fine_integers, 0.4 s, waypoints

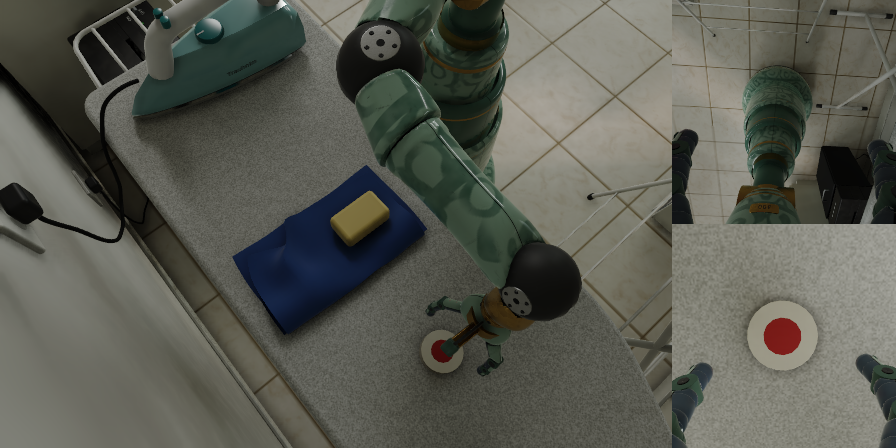R 410 -488 940, -1 -25 -97, -100 1 1, 74, tips 0 -43 96, 0 42 97. L 357 -25 1144, 0 0 -100, 0 -100 0, 83, tips 0 50 96, 0 -49 97. Camera 383 -651 1533, -27 23 -94, 63 77 1
41029,-48826,94032,20802,-20896,2559,7406,0,-4280,9640,0,4216,9702,35687,-2532,114364,-31390,-14,30,8320,0,4966,9636,0,-4932,9672

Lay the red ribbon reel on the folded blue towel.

41069,-49318,91271,20801,-20898,2558,7447,0,-4276,9642,0,4275,9688,35695,-2561,114353,-31401,-11,18,8320,0,4966,9636,0,-4932,9672
